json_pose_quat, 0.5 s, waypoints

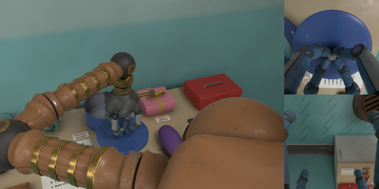R 572 -366 1269, 0 0 -100, 0 100 0, 195, tips 0 -110 179, 109 0 179, 0 109 179, -109 0 179. L 474 612 1011, 2 1 -100, -1 -100 -1, 15, tips 0 18 178, 16 0 178, 0 -17 179, -18 0 178. Camera -220 274 1756, 75 29 -60, 39 -92 4
{"right": {"position": [0.572, -0.366, 1.269], "rotation": [0.001, 0.000, -1.000, 0.001], "gripper": 0.195, "thumb": [0.000, -0.110, 0.179], "index": [0.109, 0.000, 0.179], "middle": [0.000, 0.109, 0.179], "ring": [-0.109, 0.000, 0.179]}, "left": {"position": [0.474, 0.612, 1.011], "rotation": [0.003, -1.000, 0.003, -0.008], "gripper": 0.015, "thumb": [0.000, 0.018, 0.178], "index": [0.016, 0.000, 0.178], "middle": [0.000, -0.017, 0.179], "ring": [-0.018, 0.000, 0.178]}}

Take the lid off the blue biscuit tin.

{"right": {"position": [0.573, -0.365, 1.269]}, "left": {"position": [0.459, 0.596, 0.927], "rotation": [-0.001, -1.000, -0.001, 0.001], "gripper": 0.000, "thumb": [0.000, 0.006, 0.171], "index": [-0.002, 0.000, 0.167], "middle": [0.000, 0.003, 0.167], "ring": [0.001, 0.000, 0.167]}}
